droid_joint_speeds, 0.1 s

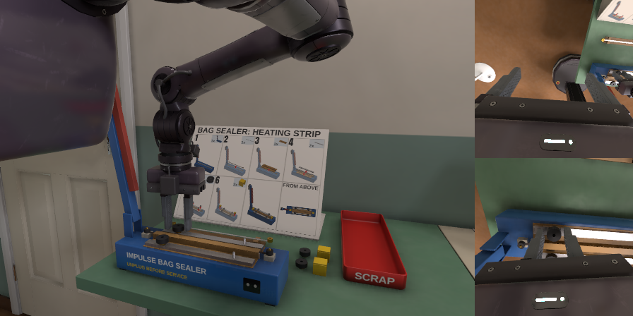R joints 88 18 -108 103 -72 -7 166, 393 -25 86, 0 0 -100, 16 -99 0, 33. L joints 139 44 -131 97 -83 32 132, 494 289 346, 0 0 -100, 0 -100 0, 110. Torso joints 776. Base. Camera -130 -349 341, 92 33 -18, 34 -94 0

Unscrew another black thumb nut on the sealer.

[0.00, -0.03, 0.01, -0.03, -0.01, 0.02, 0.00, 0.70, 0.00, 0.00, 0.00, 0.00, 0.00, 0.00, 0.00, 0.00, 0.000, 0.000, 0.000, 0.00]
